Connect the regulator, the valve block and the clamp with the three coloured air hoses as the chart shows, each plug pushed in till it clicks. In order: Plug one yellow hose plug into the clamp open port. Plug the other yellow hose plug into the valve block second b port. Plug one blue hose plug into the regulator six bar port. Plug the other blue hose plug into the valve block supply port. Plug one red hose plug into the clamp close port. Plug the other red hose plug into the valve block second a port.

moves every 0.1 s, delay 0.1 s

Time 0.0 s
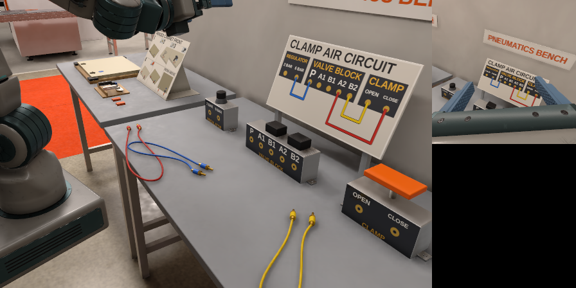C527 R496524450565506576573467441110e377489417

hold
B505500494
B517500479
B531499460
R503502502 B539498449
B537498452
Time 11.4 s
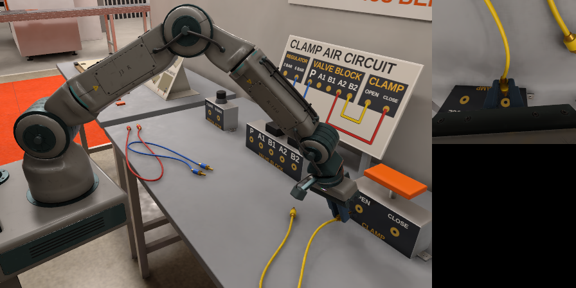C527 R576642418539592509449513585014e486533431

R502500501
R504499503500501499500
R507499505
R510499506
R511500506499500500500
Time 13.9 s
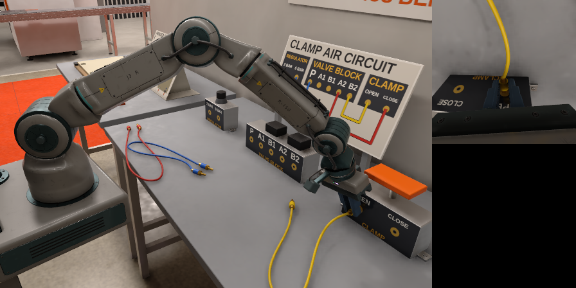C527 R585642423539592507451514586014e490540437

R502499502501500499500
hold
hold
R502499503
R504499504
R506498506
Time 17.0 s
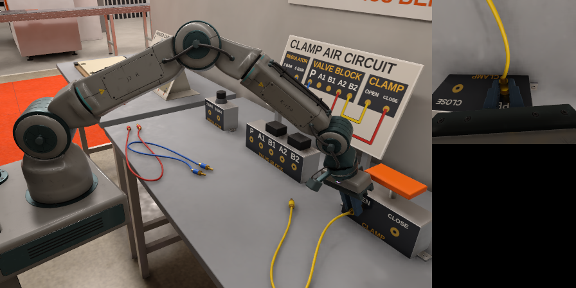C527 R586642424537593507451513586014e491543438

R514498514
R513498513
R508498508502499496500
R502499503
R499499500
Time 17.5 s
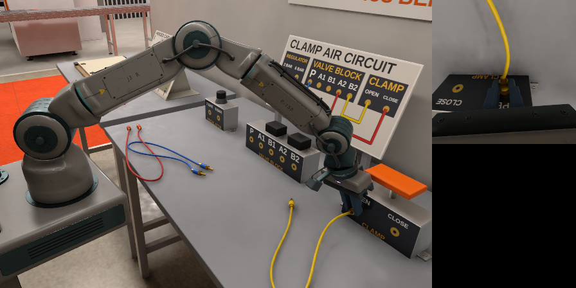C527 R586642424538592507451514586014e490541438

R498499500
R498499500
R498498500
R498498500
R498498500
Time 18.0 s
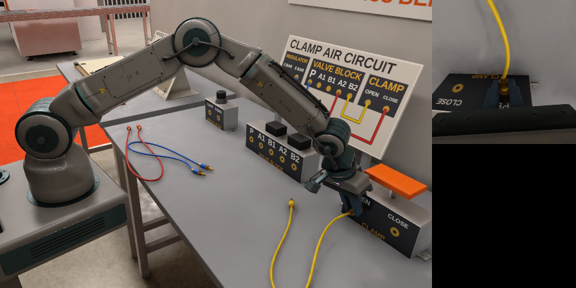C527 R586642424540591508451514586014e490540437

R499499500500500500500 B500500500
hold
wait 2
R500499500500500500500
hold
hold
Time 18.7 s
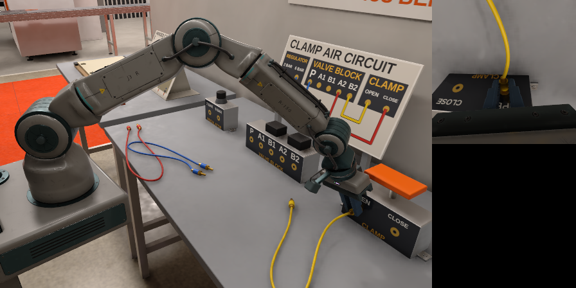C527 R586642424540592507451514586014e490540437

hold
R500500500500500500516
hold
R499500500
R497497499
R493493497501500500500
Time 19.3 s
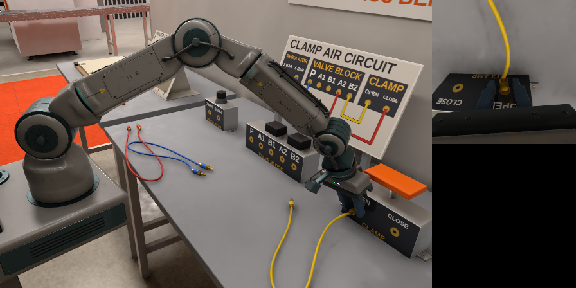C527 R586642424540592507451514586030e490540437

R489487496501499500500
R485483496500498501500
R481483500499495502500
R477486504498491503500
R476491508498487505500
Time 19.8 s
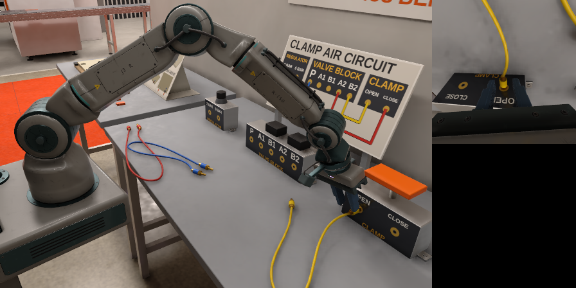C527 R580636423538592509448514584030e486532435

R475496512498483506500
R475501515498481506500
R475502515498481506500
R475502515499480506500
R476502515500480506500
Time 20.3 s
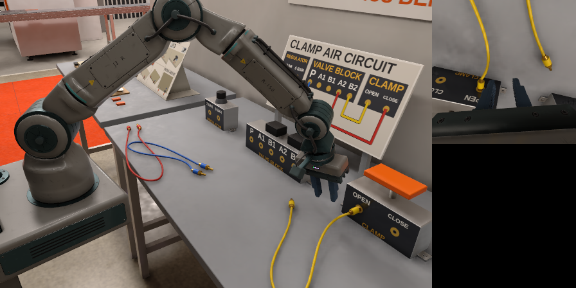C527 R568633429527595515425511565030e481526434

R476503514500480506500
R476505514501480505500
R477507513501482505500
R480508510502484504500
R485507507502487503500e501501499
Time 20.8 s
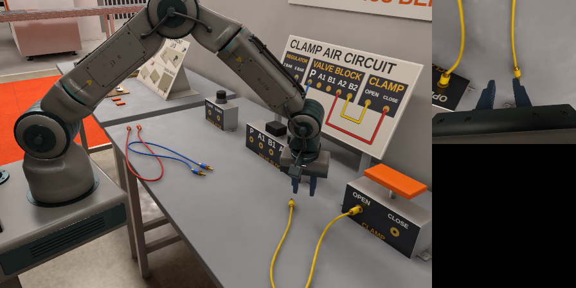C527 R554636437511597523405503532030e479523431

R490506503501491502500e502502500
R495503503500495501500
R498502501
hold
R500500500
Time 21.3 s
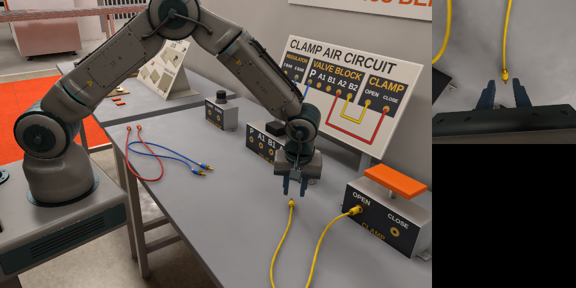C527 R551638439506597525402501521030e480524431

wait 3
R501499499
hold
R500500499
hold
hold
R500504502
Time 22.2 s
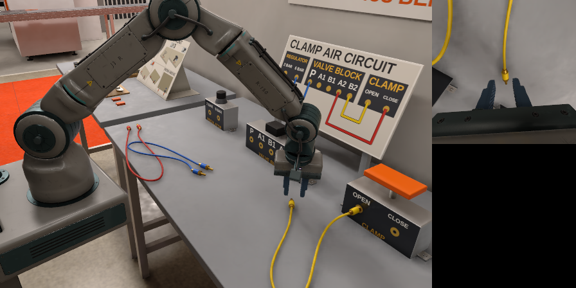C527 R551638439506597525402501521030e480524431

R500510504501499501500
R500518506
R500523506
R499524507501500500500
R500520506
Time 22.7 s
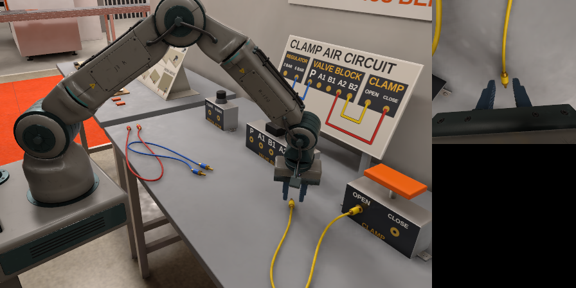C527 R551646441505596526402500521030e484529431

R500514504
R501508503
hold
R500501500
hold
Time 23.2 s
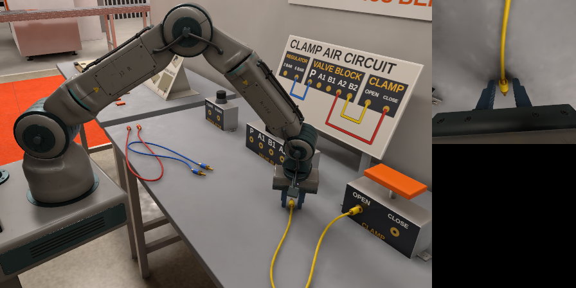C527 R551651443505596527402500521030e486532431

R500500500500500500469
R500500500
hold
hold
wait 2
R500496500
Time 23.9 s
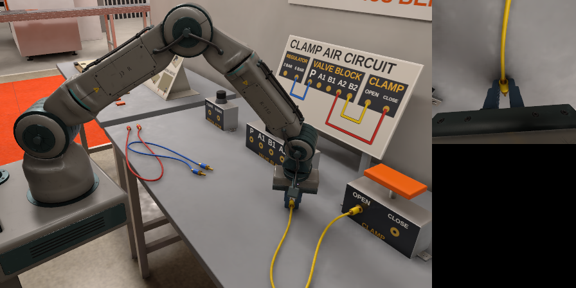C527 R551651443505596527402499521015e486532431

R500491501
R499485503500502499500
R497482506500505499500
R496481511500510498500
R495482515500513498500
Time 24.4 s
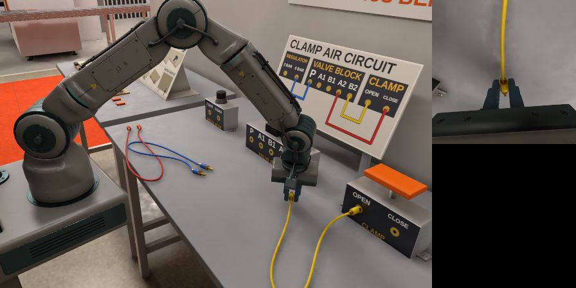C527 R551645444507596526403501525015e483528432

R494486519500516497500
R493490521500518497500
R492494523501520496500
R492496524502520496500
R492499524503520496500
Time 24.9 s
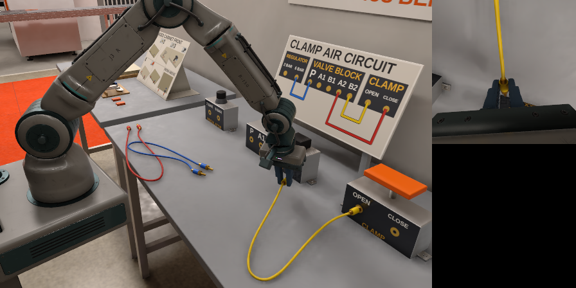C527 R547639456522595522418505557015e474518441

R494501523503519496500
R496504523503519496500
R498506521504518496500
R500508518504516496500
R502507514503513496500
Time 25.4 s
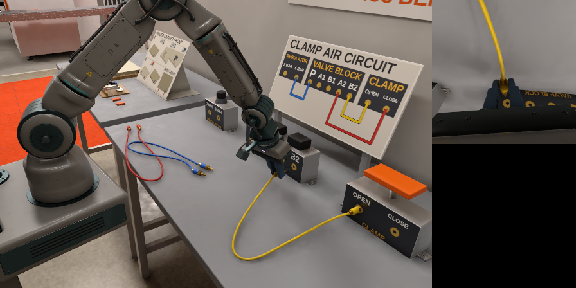C527 R545641466534592519439506579015e471517448

R502505511502509497500
R502503508502506498500
hold
hold
R500500500
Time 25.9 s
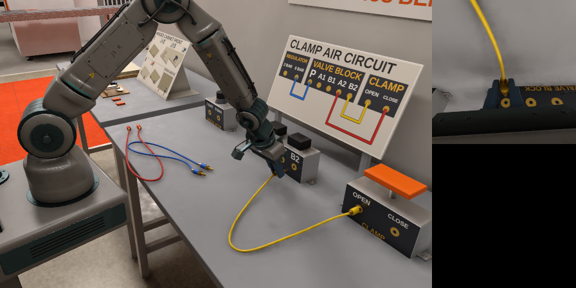C527 R546643470539590517449505586015e472519450

hold
R500500500
R502499501500501500500
R504499503
R508499505
R510498506
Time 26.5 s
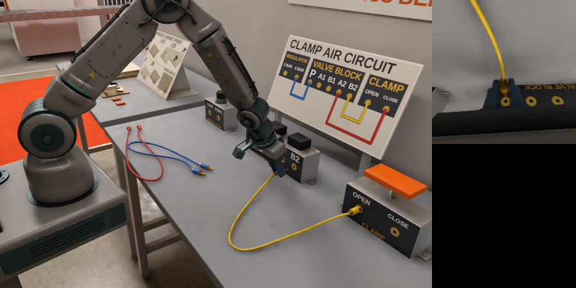C527 R548643471539590517450505586015e472519452

R511498507500501500500
R510499506
R510499506
R509499505e500507513
R508500506e500507513
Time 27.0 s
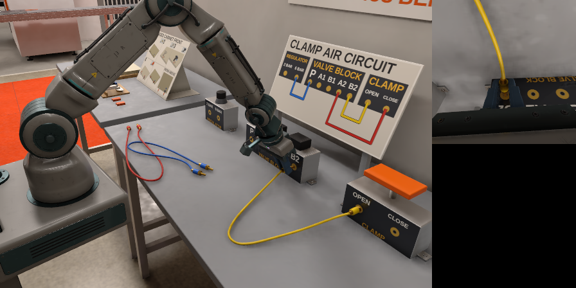C527 R553643474539591517450505587015e472523458

R509499507e500506510
R511499508e502506507
R510498507e502505506
R512498509e502506505
R514498510e502506504
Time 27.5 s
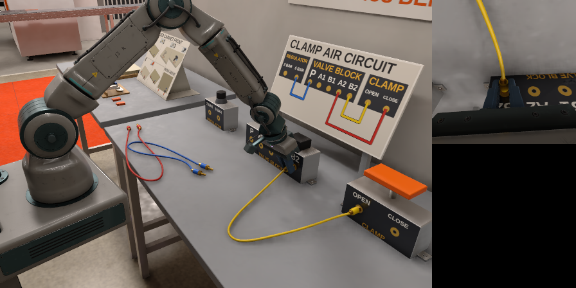C527 R555643476537591516451505587015e472525462

R514498510e503505503
R513498510e503503501
Re503502499
R512498509
R507499505
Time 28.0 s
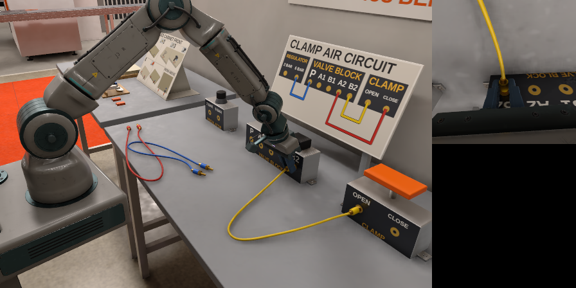C527 R556643476537592516450505587015e472526464

R501499501
R498499499
R497499498
R497499498
R497499498
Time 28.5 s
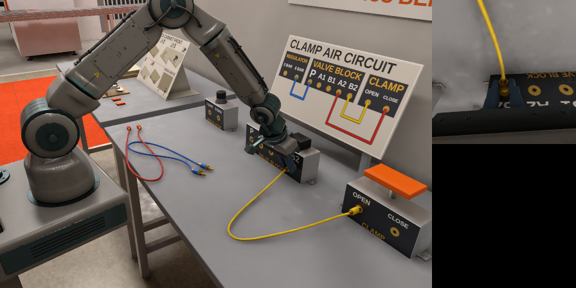C527 R556643476540590517451505587015e473524460

hold
hold
R499499500500500500500 B500500500
hold
hold
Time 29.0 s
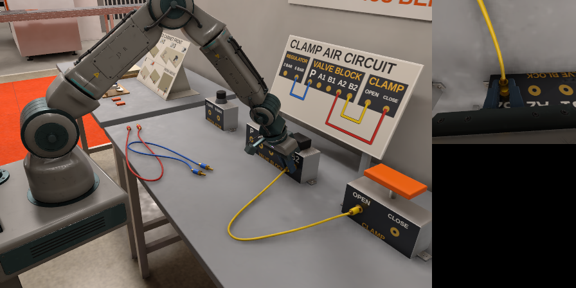C527 R556643476540590517450505587015e473524460

hold
R500500500
hold
hold
hold
R500500500500500500516
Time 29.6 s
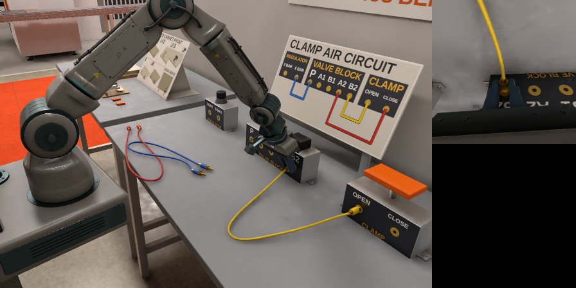C527 R556643476540590517450505587015e473524460

hold
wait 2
R499499499
R495495497
R490490495500500501500
R485484494500502501500
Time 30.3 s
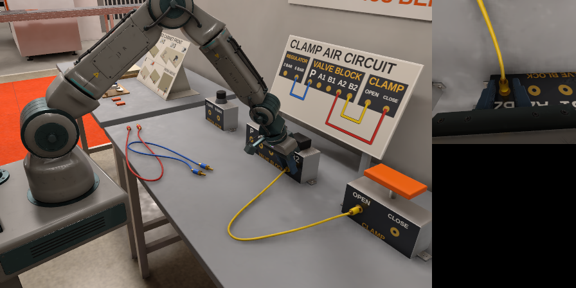C527 R554642475540590517450506587031e471522459

R480482496500504501500
R474483500501507502500
R468486504501511503500
R464492509501516504500
R461497514501518505500
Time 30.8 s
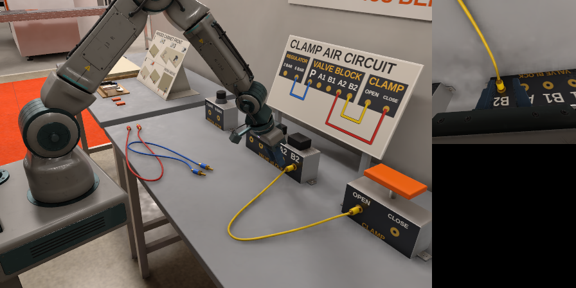C527 R542634475538591513461503592031e458514465

R461499516501520505500
R461500515501520504500
R460500516502520503500
R460500516502520503500
R460500515501521503500
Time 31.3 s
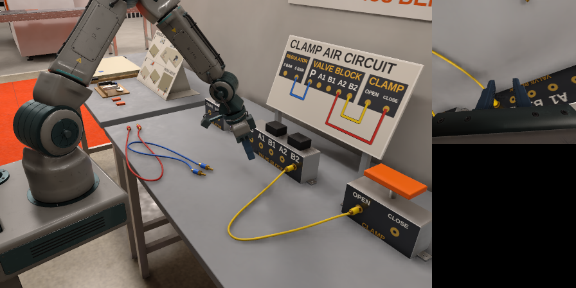C527 R521633484534594504495498600031e439513482

R461500516500521502500
R461499516500520501500
R461500515500520501500e448517531
R462502514499521500500e447522530
R463504514498520500500e449525527
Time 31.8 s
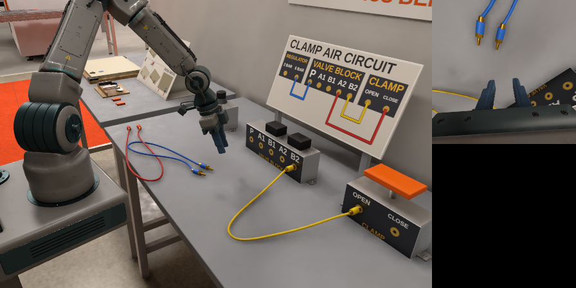C527 R503633491531595494527498596031e420517495

R467506512498518499500e457524521
R473508509499516499500e466522517
R481509506499512500500
R488507504499507500500
R495504502500503500500
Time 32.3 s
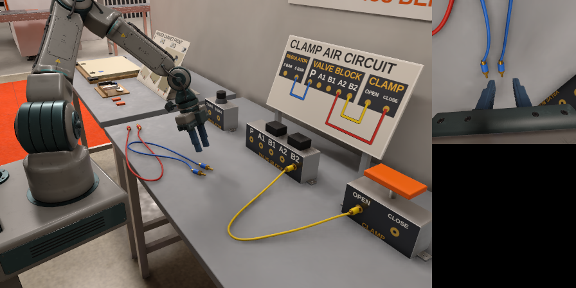C527 R487637497527594481556500583031e399530506

hold
hold
R500505499
R501512498
R502520497500499500500
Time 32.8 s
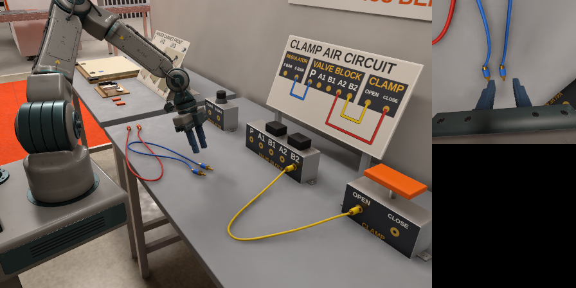C527 R486639497527594481557500582031e400531507

R504525496
R505526495
R506523496
R504516497
R502509499
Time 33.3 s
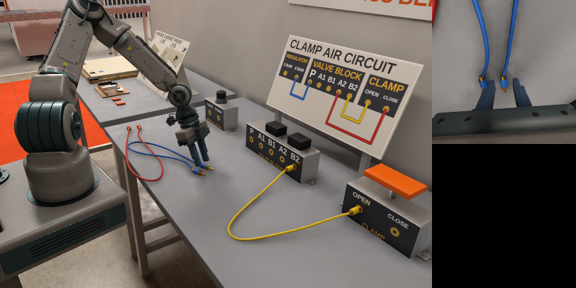C527 R488650495527594481557500582031e407534509

R501503499
hold
hold
R500500500500499500469
hold
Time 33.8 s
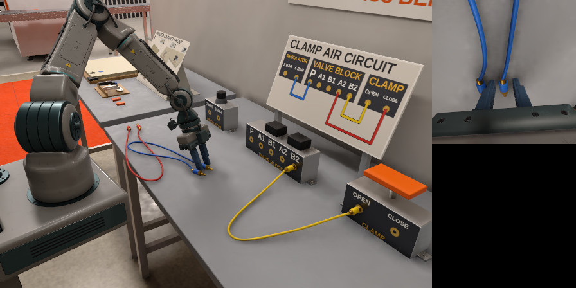C527 R489653495527594482556500583031e409535510

hold
hold
hold
hold
R500495500
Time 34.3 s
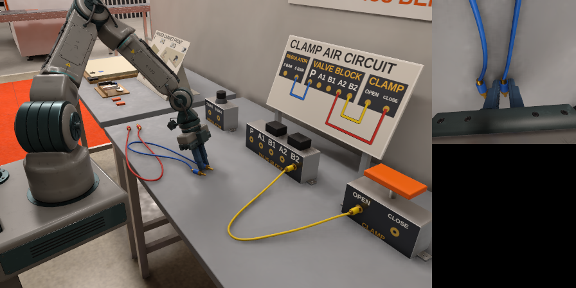C527 R489653495527594482556500583014e409535510

R500490502
R502483508501498501500
R506478516501495501500e493492495
R510477527502491502500e496492495
R513479538503487502500
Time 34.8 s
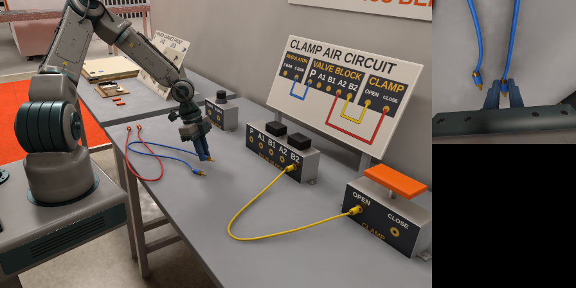C527 R491644501527595485550499587014e406532508

R515483547504484502500
R515488551504482501500
R513493552504480501500
R509495552505479500500
R504496549504480500500e510500499
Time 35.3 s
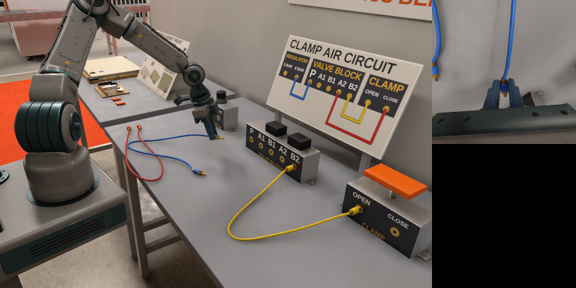C527 R498638524527596499523495597014e411530506

R499496546504480499500e506501500
R493497543503480498500
R489497540503480498500
R483499537502480497500
R480502535502480496500
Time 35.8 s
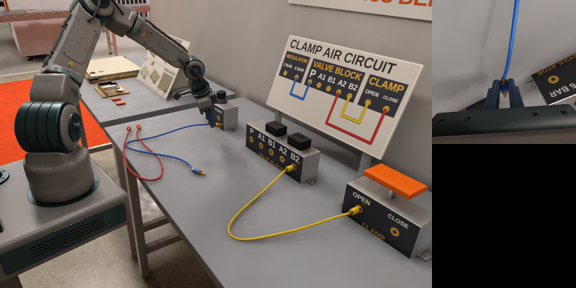C527 R495637549528595515484489598014e414530506

R480507533502480496500
R485509531502481496500
R492511527502484496500
R497511522502487496500
R500508516501490497500
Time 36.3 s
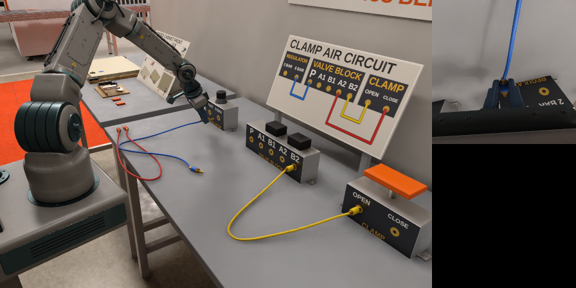C527 R488641564529592527455488588014e416531506

R503505510501494498500
hold
R502501501
R500500500
hold
hold
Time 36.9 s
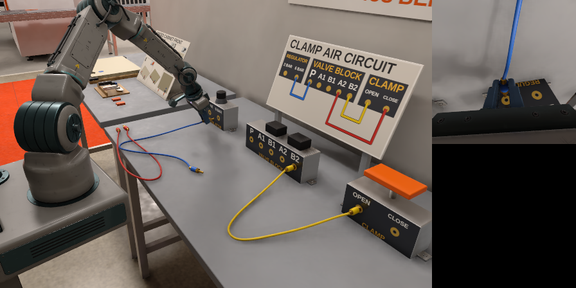C527 R489643566529591529450488586014e419532507

R502500501500499500500
R503500502
R506501504
R508501505500499500500
R510501506
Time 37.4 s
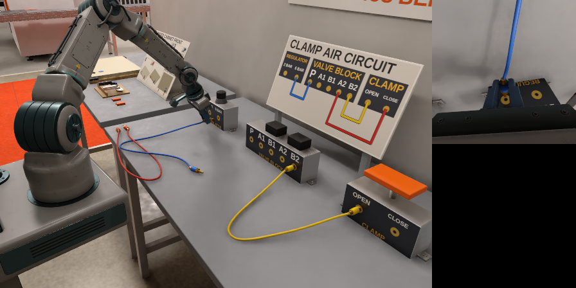C527 R490643567529591529449489585014e419533507

R510500506
R509499505e502508505
R509499505
R509499504500500500500
R511499505
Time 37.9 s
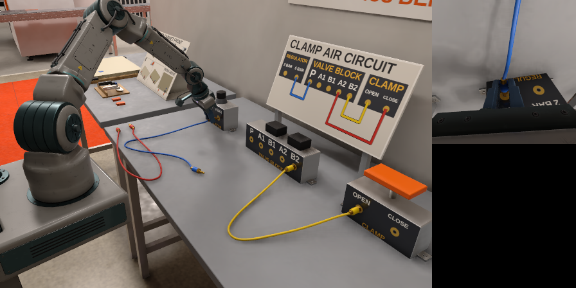C527 R495643570528591529448489585014e422537509

R512499505
R512499505
R514499506
R516499506
R514498504
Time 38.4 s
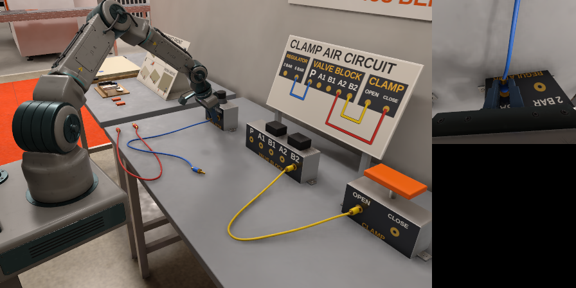C527 R497643571526592529448488585014e424539510

R515498505
hold
R514499504
R507499502
R501500500
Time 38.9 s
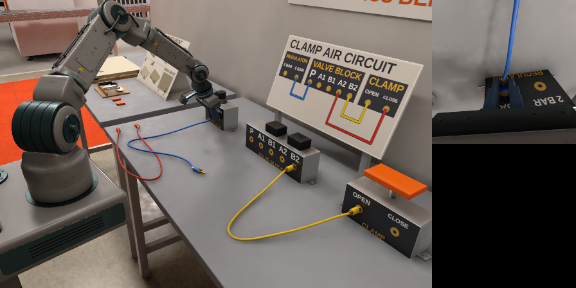C527 R497643571526592529448488585014e424539510

R498500498
R497499497
R497499497
R497499497
R496499498
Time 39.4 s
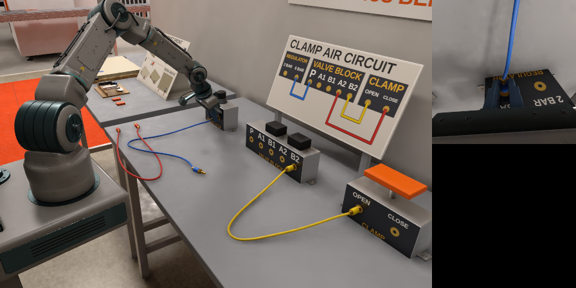C527 R497643571528591530448488585014e423538509

hold
hold
R499499499500500500500 B500500500
hold
hold
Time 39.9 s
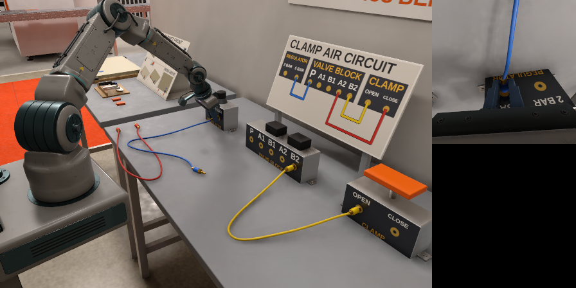C527 R497643571529591530449488585014e423538510

hold
R500499500
hold
hold
hold
R500499500500500500516
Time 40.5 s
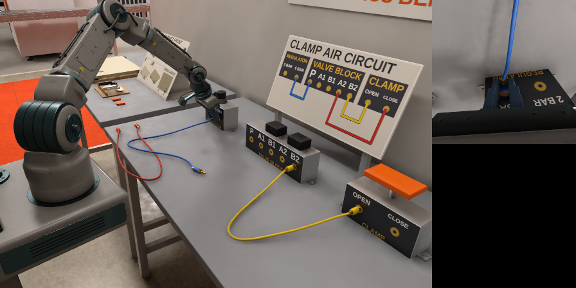C527 R497643571529591530449488585014e423538510

hold
hold
R500501499
hold
R497498498
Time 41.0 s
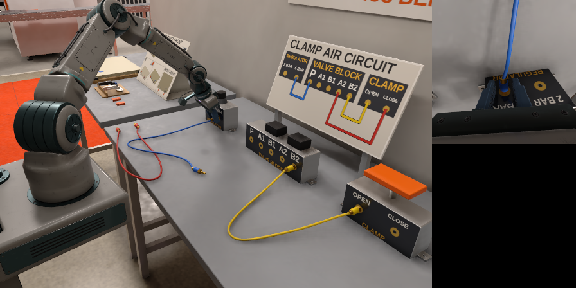C527 R497643571529591530449489585030e423538510

R493494495
R490489491500500501500
R490486488499501501500
R491484482499504502500
R490485475499508502500
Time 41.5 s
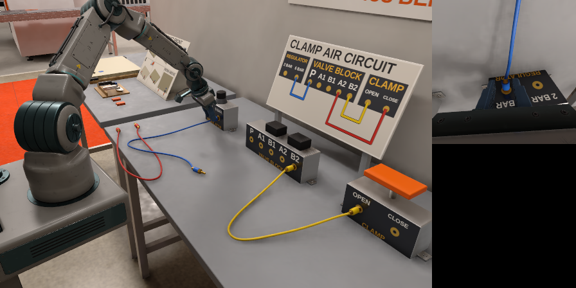C527 R493638566528592528451488586030e419531506

R490487467499512503500
R491492462498515504500
R493496458498518505500
R495499456498519505500
R495500455498520504500
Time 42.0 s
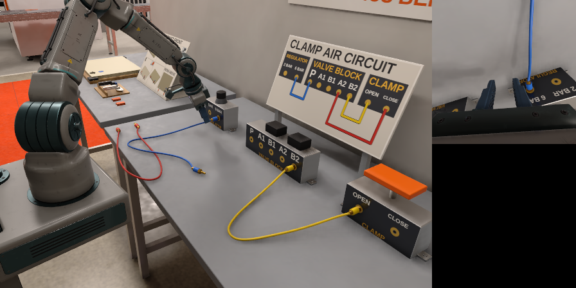C527 R489634547528594519476488596030e412523501

R495500455498520504500e485495497
R494500455498520503500e484496497
R494500455497520503500
R495500455497520502500
R495500455497520501500
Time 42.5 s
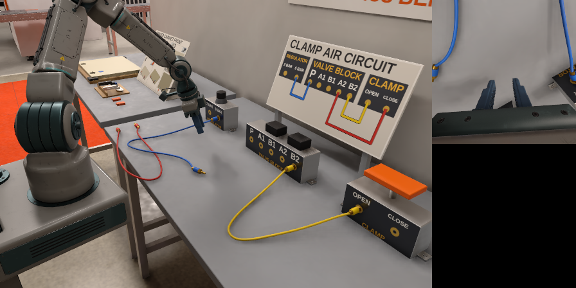C527 R485634524527596505512491599030e405520499

R495500455496520500500
R495500456495521499500
R495502458495520498500
R494504459495519498500
R495506464496517498500
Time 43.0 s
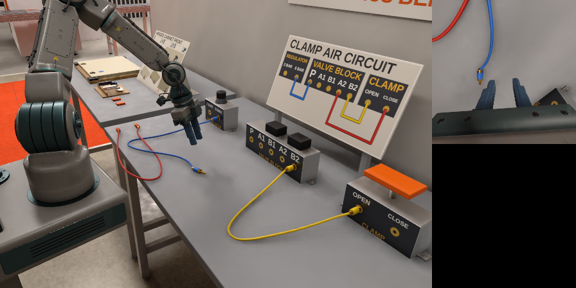C527 R482635502527596489546498589030e398522501

R496507470496514498500
R497507479497511498500
R498507486498508498500
R499505492
hold
